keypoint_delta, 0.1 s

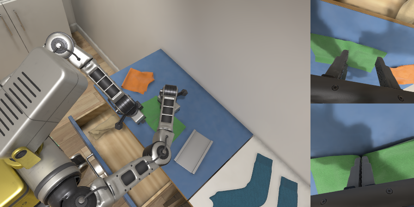R 171 961 544, 11 99 9, 67 0 -74, 2. L 20 887 468, 28 93 25, -67 0 74, 56. Base. Camera 1789, 9 85 52, 99 -11 0

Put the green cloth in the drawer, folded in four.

R494489494511498505505498511 L500500500 B500500500
